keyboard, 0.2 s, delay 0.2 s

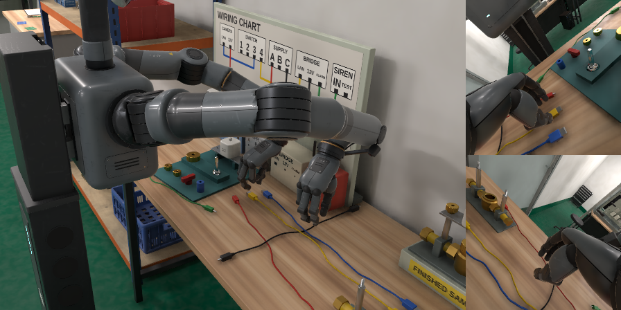R 208 620 930, 3 100 -3, -69 0 -72, 26, tips 17 25 124, 25 68 125, 6 68 125, -13 40 67. L 69 691 1205, -2 100 4, 86 0 52, 26, tips 17 -26 124, 25 -68 125, 6 -68 125, -13 -40 67. Base. Camera 747, 1 45 89, 100 -2 0

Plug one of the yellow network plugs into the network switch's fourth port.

R> x1 L> s2 e8
